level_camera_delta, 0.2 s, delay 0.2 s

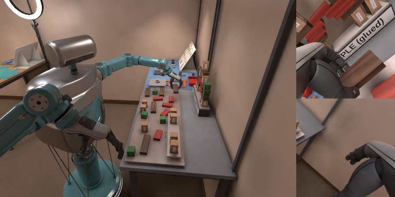R -152 397 358, 0 100 0, 100 0 -8, 96, tips 15 -12 123, 21 106 124, 4 106 125. L 207 629 1230, 0 100 1, -100 0 7, 35, tips 15 -22 124, 21 -72 125, 4 -72 126. Base. Camera 729, -1 51 86, 100 3 0

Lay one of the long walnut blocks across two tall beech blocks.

R500500500 L479477375499502500485t501485497i499510498m500506499 B500500500
